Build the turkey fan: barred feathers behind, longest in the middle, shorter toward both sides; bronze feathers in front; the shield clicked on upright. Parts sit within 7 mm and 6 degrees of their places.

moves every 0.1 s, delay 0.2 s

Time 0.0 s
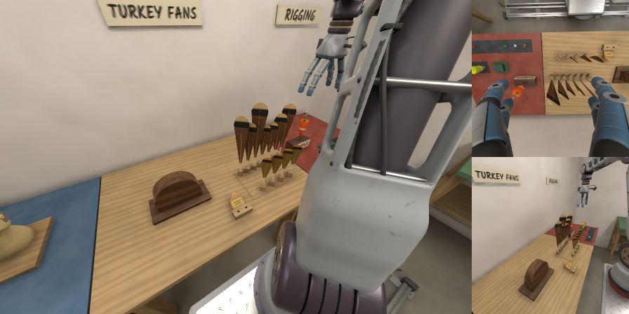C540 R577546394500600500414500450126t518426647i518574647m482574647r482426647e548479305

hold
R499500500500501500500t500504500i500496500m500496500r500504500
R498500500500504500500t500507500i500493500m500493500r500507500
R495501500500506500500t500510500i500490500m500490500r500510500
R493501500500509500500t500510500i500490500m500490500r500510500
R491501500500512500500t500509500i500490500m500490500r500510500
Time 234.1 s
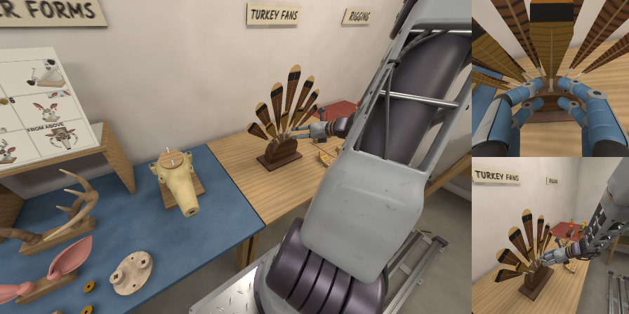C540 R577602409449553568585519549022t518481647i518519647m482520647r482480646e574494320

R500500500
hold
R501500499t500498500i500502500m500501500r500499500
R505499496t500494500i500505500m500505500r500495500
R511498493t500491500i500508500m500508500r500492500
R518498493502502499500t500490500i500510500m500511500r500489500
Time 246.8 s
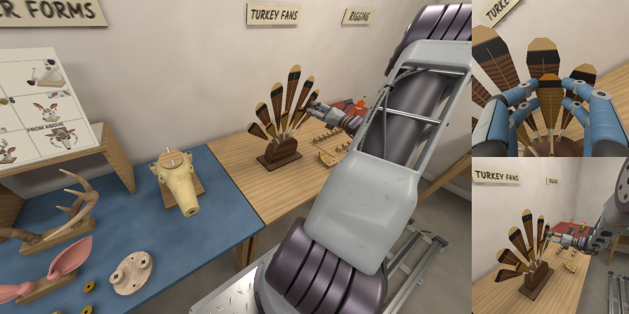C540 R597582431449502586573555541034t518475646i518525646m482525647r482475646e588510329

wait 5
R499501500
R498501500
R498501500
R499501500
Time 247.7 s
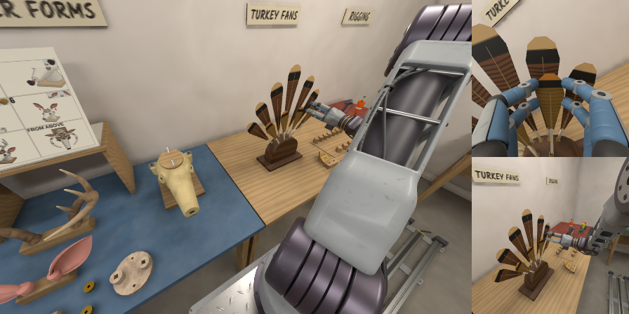C540 R597582431449502586573555541034t518475646i518525646m482525647r482475646e588510329

R499501500
hold
hold
hold
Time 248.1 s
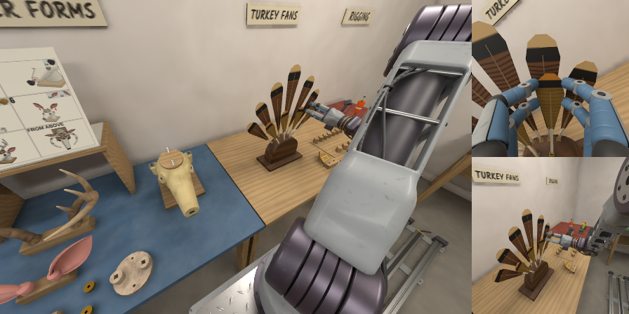C540 R596583431449502586573555541034t518475646i518525646m482525647r482475646e588510330

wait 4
R499501499
hold
R499501500
R500501500
R500502500
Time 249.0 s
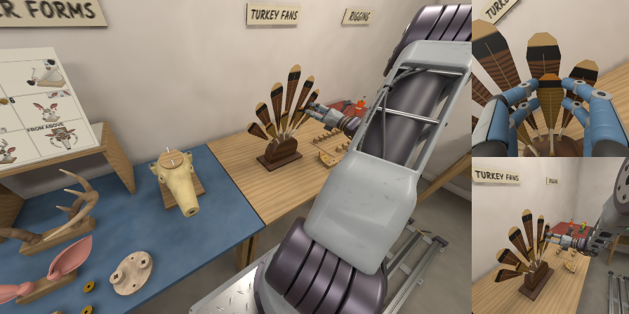C540 R596583431449502586573555541034t518475646i518525646m482525647r482475646e588510330

R499502499
hold
hold
R499501500
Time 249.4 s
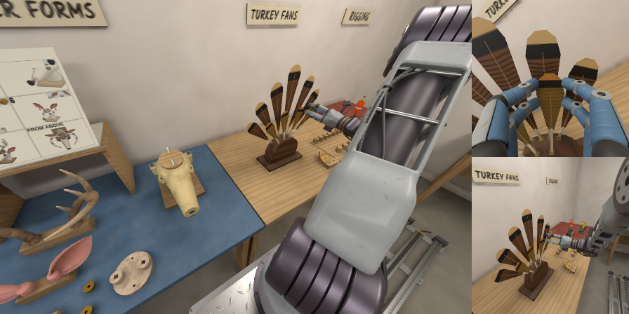C540 R595584431449502586573555541034t518475646i518525646m482525647r482475646e588510330

hold
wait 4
R500501499501500500500
R500501498501501500500
R500502497501501500500
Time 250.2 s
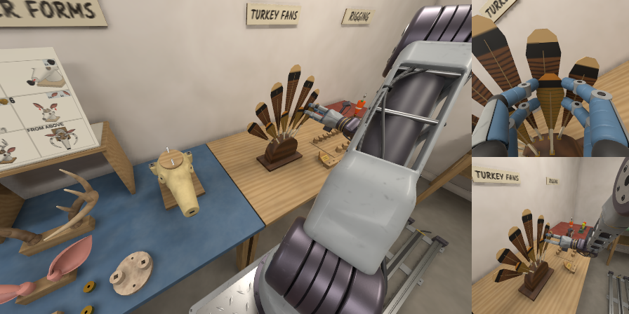C540 R595584431449502586573555541034t518475646i518525646m482525647r482475646e588510330

R499502497501501501500
R499504497501501501500
R498505497
R498505498501500500500
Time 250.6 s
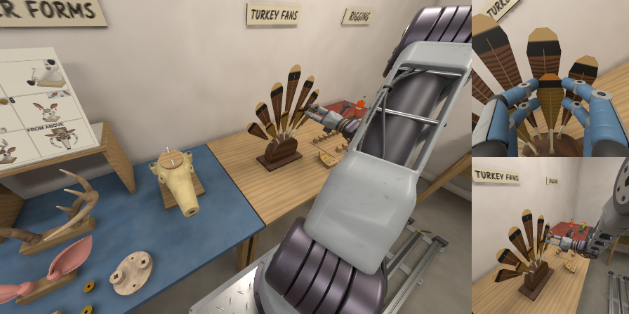C540 R595585430451501587573555541034t518475646i518525646m482525647r482475646e588510330

R498505498
R497505498
R497505498
R497505498
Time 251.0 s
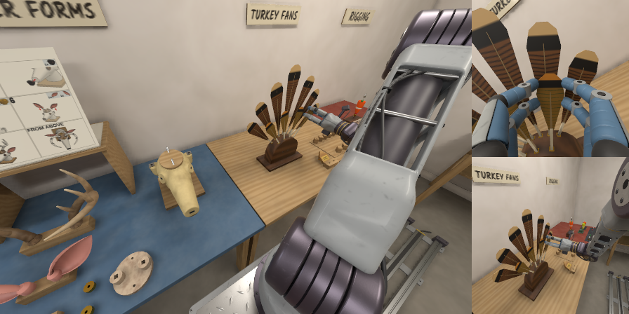C540 R594587429451499587573554542034t518475646i518525646m482525647r482475646e589511331

R498505498
R498505498
R498504499
R498503499
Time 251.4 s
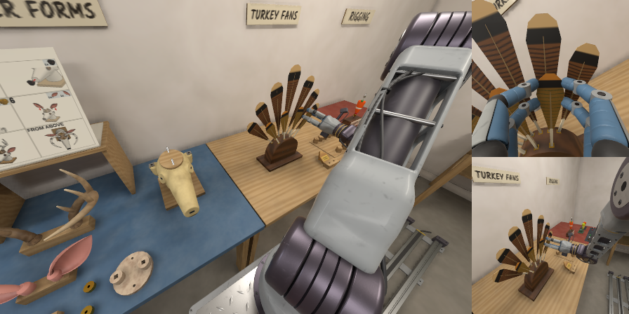C540 R593589428451499587573554542034t518475646i518525646m482525647r482475646e589512331

hold
R499502499
hold
hold
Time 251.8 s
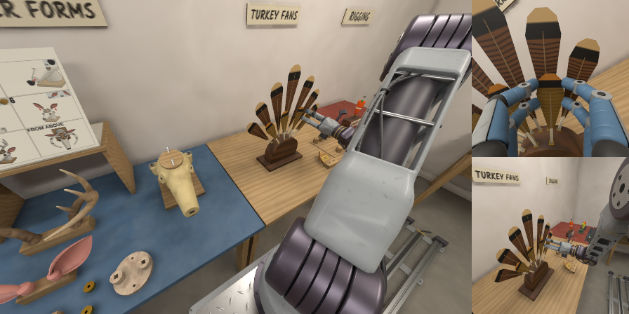C540 R592590428451499587573554542034t518475646i518525646m482525647r482475646e589513331

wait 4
Rt500504499i500495499m500495499r500505499
Rt500501500i500499500m500499500r500501500
Rt500499500i500501500m500501500r500499500
Rt500499500
Rt500499500i500501500m500501500r500499500
Rt500499500i500501500m500501500r500499500
Rt500495500i500505500m500505500r500495500
Rt500494500i500506500m500506500r500494500
hold
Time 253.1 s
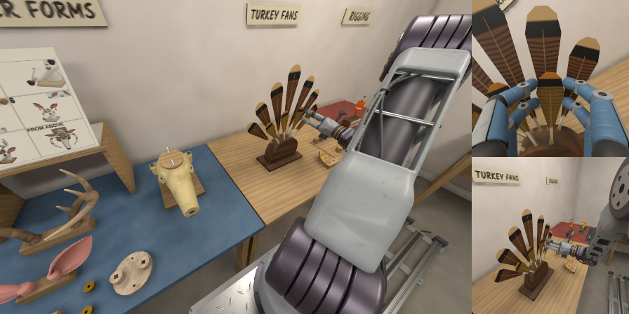C540 R592591427451499587573554542038t518473647i518527647m482527647r482473646e589513332

hold
hold
hold
hold
hold
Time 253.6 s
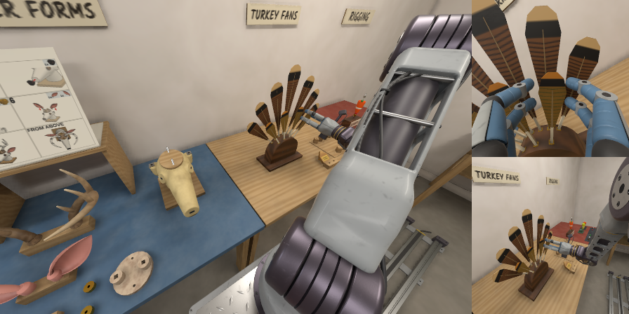C540 R592591427451499587573554542050t518467647i518533647m482533647r482467646e589513332

R501500499
R502500497
R504500494
R505500492
R506499490
R507499490
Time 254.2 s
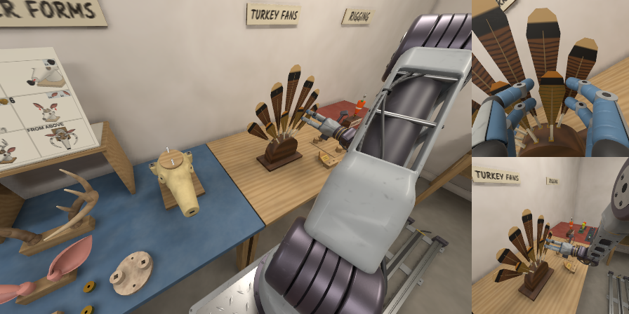C540 R593591426451499587573554542050t518467647i518533647m482533647r482467646e590513331

R505499493
hold
hold
hold
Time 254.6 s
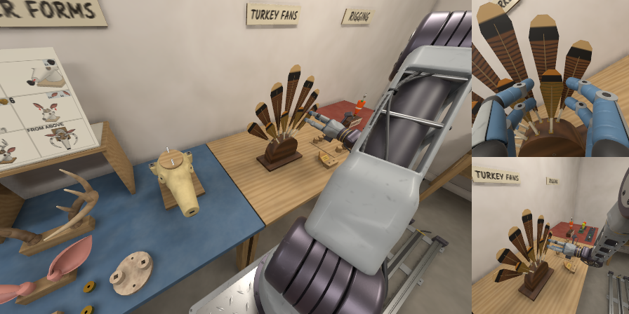C540 R595590422451499587573554542050t518467647i518533647m482533647r482467646e591512329

R502500496t500499500i500501500m500501500r500499500
R504501492i500502500m500502500r500498500
R508501487t500496500i500504500m500504500r500496500
R512502485500500499500t500499500i500501500m500502500r500498500
R517509486499499494500t500496500i500504500m500504500r500496500
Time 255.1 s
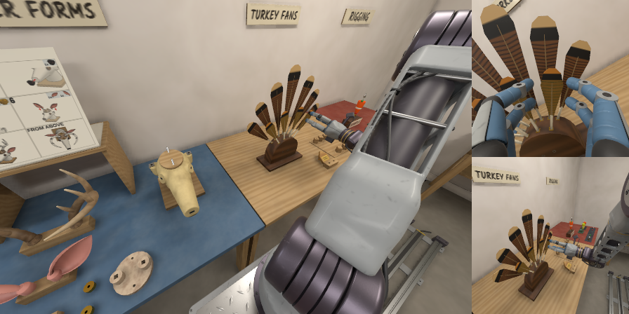C540 R596591420451499587573554542051t518466647i518534647m482534647r482466646e592512328

R521517489497498489500t500499500i500502500m500502500r500498500
R521520494496497487500t500495500i500505500m500505500r500495500
R520520498496497486500t500493500i500507500m500507500r500493500
R519520499496497485500t500490500i500510500m500510500r500490500
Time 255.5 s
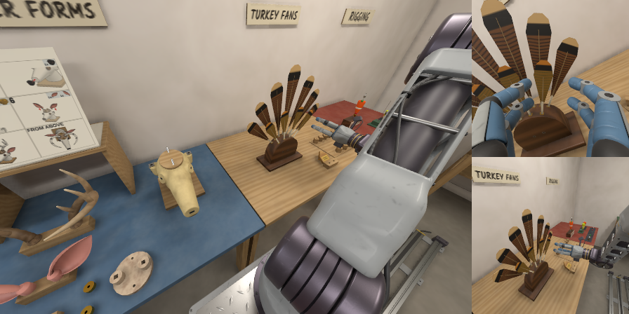C540 R604596414450507586578547542058t518463647i518537647m482537647r482463646e596512324

R519520498497497485500t500492500m500508500r500492500
R518521497497497485500
R516523497496497486500
R516522497496497486500
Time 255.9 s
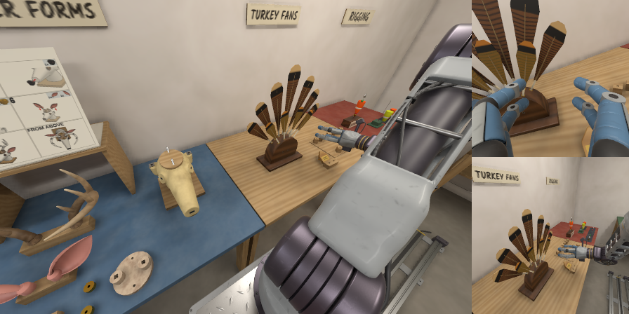C540 R612605414449522583584532544077t518453647i518546647m482546647r482454646e600516323

R517523498496497485500i500501500r500499500
R517524498496498486500
R515527499497498487500
R512529500497498489500
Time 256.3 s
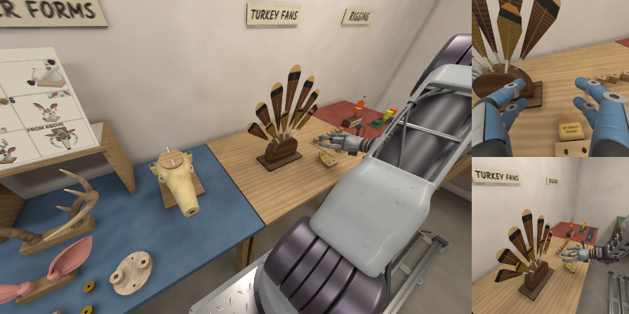C540 R619615412451537579587516546079t518452647i518547647m482547647r482453646e603519323

R509529500497498491500
R506526501498499492500
R505522502499499494500
R503517502499500496500
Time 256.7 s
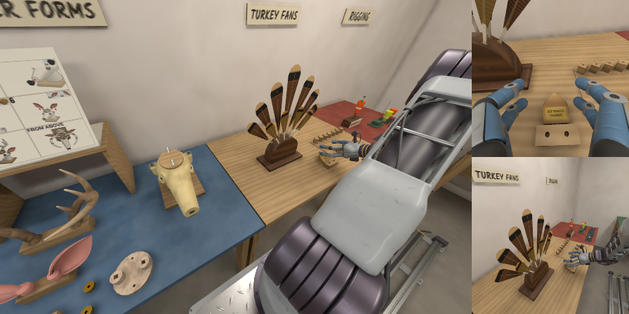C540 R624628412455547576587504549079t518452647i518548647m482547647r482452646e606524325

R503512500499500497500
R501506499
hold
hold
